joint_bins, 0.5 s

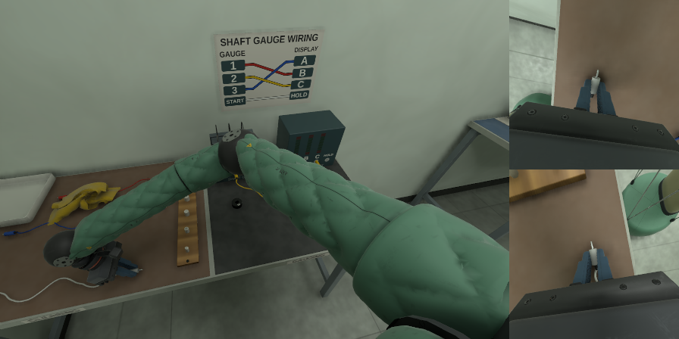R joints 75 -14 -112 84 -99 95 13, 501 304 15, 0 -42 -91, -100 1 0, 12. L joints 52 91 -87 96 77 -56 101, 508 820 14, 1 13 -99, 100 -1 0, 13. Torso joints 830. Base. Camera 142 -6 743, 70 -16 -70, -22 -98 1

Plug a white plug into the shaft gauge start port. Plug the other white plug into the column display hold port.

131 128 130 131 129 130 129 1 129 130 130 131 128 125 128 1 128 128 128 128
